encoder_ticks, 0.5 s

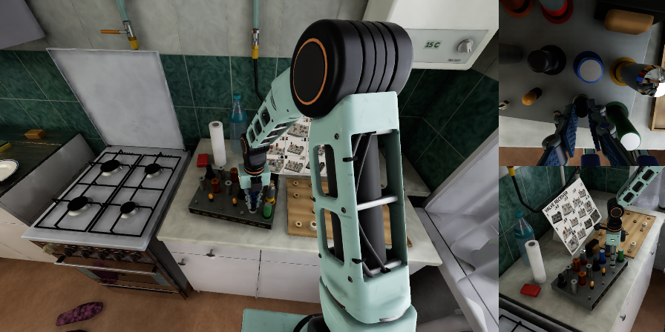R joints -16 32 8 112 -7 36 11, 448 173 95, 0 0 -100, 29 -96 0, 16. Torso joints 432. Base. Camera 2 143 713, 72 7 -69, 10 -100 0
1865,2407,2136,3326,1972,2460,2178,16,432,0,0,2048

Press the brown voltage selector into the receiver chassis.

1864,2407,2136,3329,1972,2457,2178,27,432,0,0,2048
